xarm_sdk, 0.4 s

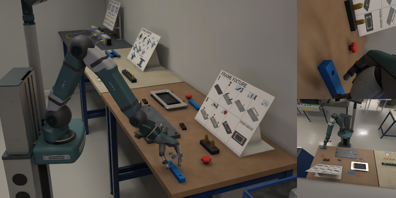R 545 -192 36, 17 -54 -82, 96 30 0, 21, tips 15 22 124, 15 72 125, 6 43 74. Base. Camera 378 -1374 807, 5 92 -38, 100 -6 0
arm.set_servo_cartesian([544.7, -191.9, 36.4, -179.8, 34.7, 107.3])
arm.set_gripper_position(184)
arm.move_thumb(14.9, 21.8, 124.1)
arm.move_index(14.9, 71.9, 125.0)
arm.move_middle(6.4, 43.4, 74.3)
base.move(0.0, 0.0, 0.0)

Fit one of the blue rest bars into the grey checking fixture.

arm.set_servo_cartesian([544.7, -191.4, 20.8, -180.0, 34.7, 107.3])
arm.set_gripper_position(186)
arm.move_thumb(14.7, 21.6, 124.1)
arm.move_index(14.7, 72.0, 125.0)
arm.move_middle(6.3, 43.4, 74.4)
base.move(-0.2, 0.0, 0.0)
